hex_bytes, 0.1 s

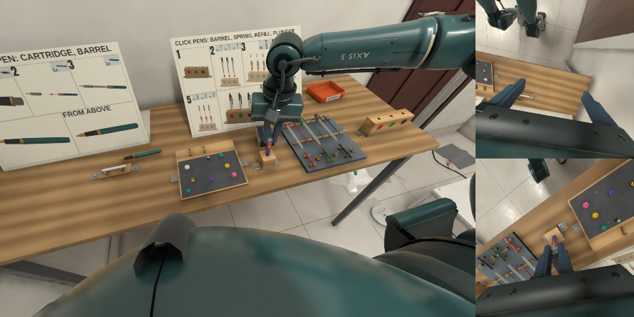R 86 361 368, 0 100 0, -100 0 5, 13. L -428 190 93, 0 100 0, -96 0 -28, 110. Base. Head -16 51. Camera 477, 0 77 63, 100 0 0

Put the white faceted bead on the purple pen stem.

7FF7F5802800800800C0A800800800800800800000800800800800800
